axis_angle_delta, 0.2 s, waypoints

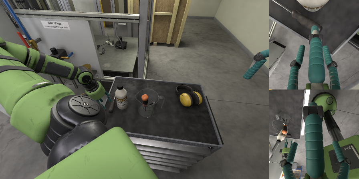R 413 17 471, 0 0 -100, 0 -100 0, 102. L 206 492 96, 23 -6 -97, 29 -95 12, 52. Camera 98 64 645, 41 55 -73, 80 -60 0

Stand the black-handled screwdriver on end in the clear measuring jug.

right position: 0.0 0.0 0.0; rotation: -0.67 0.48 -0.56 0.1; gripper: 10.2
left position: 0.3 -0.1 -2.5; rotation: 0.75 0.41 0.51 0.3
